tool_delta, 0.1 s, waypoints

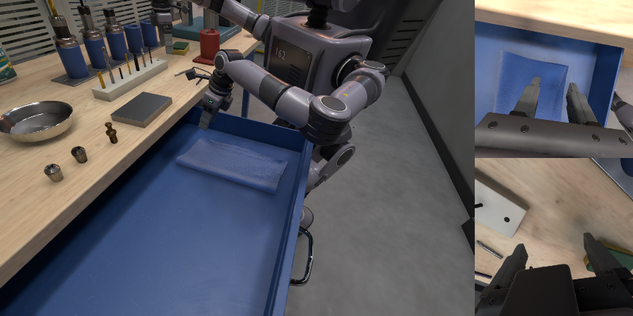R -271 299 1012, 0 100 0, -43 0 90, 94. L -70 407 636, -30 95 11, 35 1 94, 44. Camera 1260, 4 66 75, 100 -6 0

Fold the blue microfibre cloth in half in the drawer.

R500500500 L493498489500501500500
